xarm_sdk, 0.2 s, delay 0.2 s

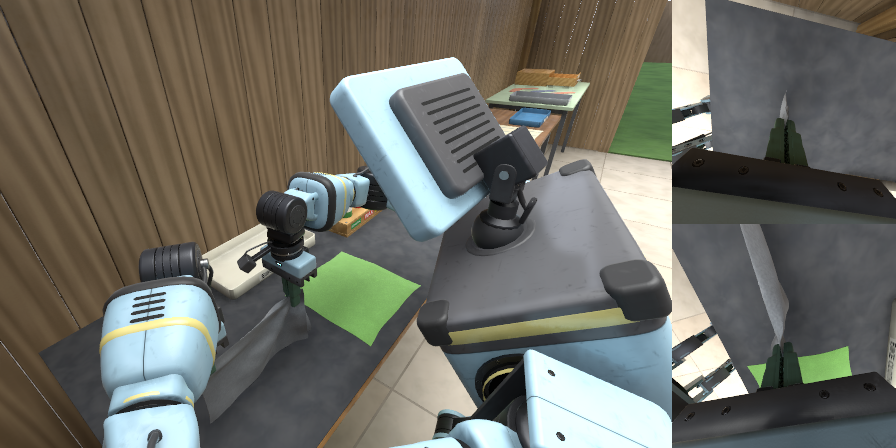R 494 27 145, -1 1 -100, 96 -29 -2, 2. L 551 230 149, 0 0 -100, 96 -28 0, 3. Base. Camera 192 488 646, 34 -79 -51, -92 -38 -3
right.set_servo_cartesian([494.5, 27.4, 144.9, -179.1, -0.5, 73.3])
right.set_gripper_position(19)
left.set_servo_cartesian([550.7, 229.9, 149.3, 179.9, -0.1, 73.6])
left.set_gripper_position(20)
base.move(0.0, 0.0, 0.0)

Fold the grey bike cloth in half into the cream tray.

right.set_servo_cartesian([494.1, 26.6, 163.2, -179.0, -0.4, 73.3])
right.set_gripper_position(0)
left.set_servo_cartesian([551.7, 230.7, 157.2, 179.9, -0.2, 73.6])
left.set_gripper_position(31)
base.move(0.0, -0.2, 0.0)
